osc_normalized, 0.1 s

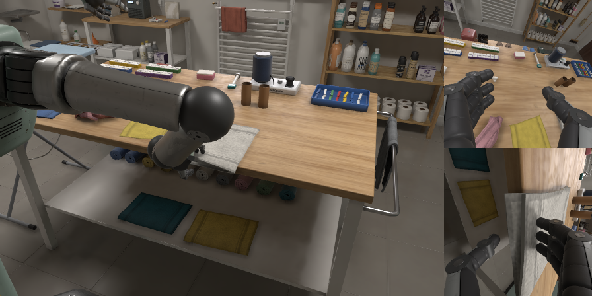R 463 -363 839, 78 1 -63, 63 0 78, 56, tips 0 -38 145, 23 36 147, 0 36 147, -23 36 147. L 738 76 1245, 81 -20 -55, -10 -97 20, 76, tips 0 48 145, 23 -46 147, 0 -46 147, -23 -46 147. Camera -398 -818 1466, 80 32 -51, 37 -93 -1

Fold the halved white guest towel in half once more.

[0.033, 0.006, -0.006, 0.000, 0.000, 0.000, 0.11, 0.000, 0.000, 0.000, 0.000, 0.000, 0.000, 0.000, 0.000, 0.000, 0.000, 0.000, 0.000, 0.000, 0.001, 0.000, 0.000, 0.000, 0.000, -0.20, 0.000, 0.000, 0.000, 0.000, 0.000, 0.000, 0.000, 0.000, 0.000, 0.000, 0.000, 0.000]
